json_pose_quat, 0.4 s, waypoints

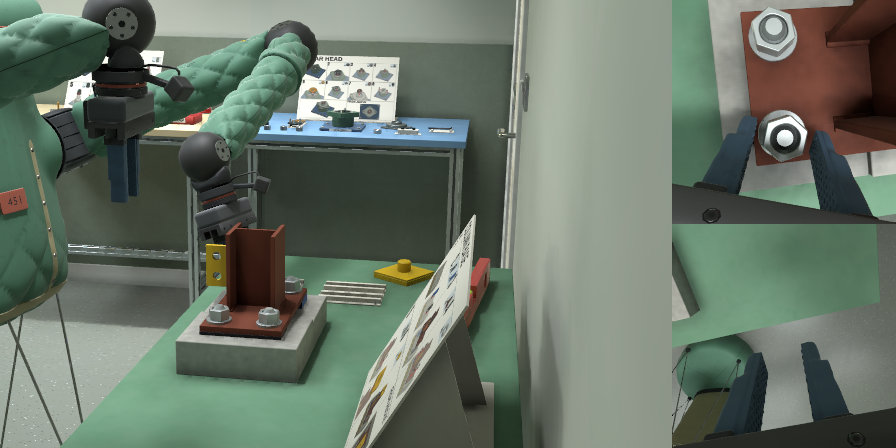R 658 -520 335, 0 0 -100, 14 -99 0, 28. L 643 -90 103, 37 -7 -93, -17 -99 1, 43. Camera 1267 -1611 602, -28 93 -24, 96 29 2
{"right": {"position": [0.658, -0.520, 0.335], "rotation": [0.000, -0.997, -0.072, 0.000], "gripper": 0.028}, "left": {"position": [0.643, -0.090, 0.103], "rotation": [0.019, 0.978, -0.083, 0.191], "gripper": 0.043}}

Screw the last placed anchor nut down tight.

{"left": {"position": [0.642, -0.090, 0.104], "rotation": [0.018, 0.978, -0.083, 0.190], "gripper": 0.034}}
